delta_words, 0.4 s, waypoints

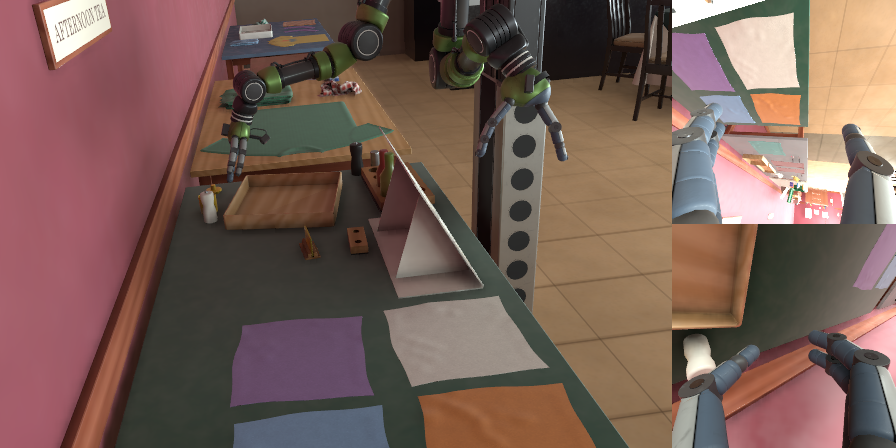R -320 576 1588, -17 76 -63, 35 -55 -76, 54, tips 0 -36 145, 12 35 147, -12 35 146. L 318 400 1121, -14 89 -44, 99 9 -12, 126, tips 0 75 145, 12 -74 147, -12 -74 147. Base. Camera 743, -3 42 90, 100 7 0

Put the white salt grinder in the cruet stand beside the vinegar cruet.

R left 37 up 12 away 17 tipaway 15 ccw 26 tipleft 6 open 1t500500500i500500500m500500500 L right 0 B500500500
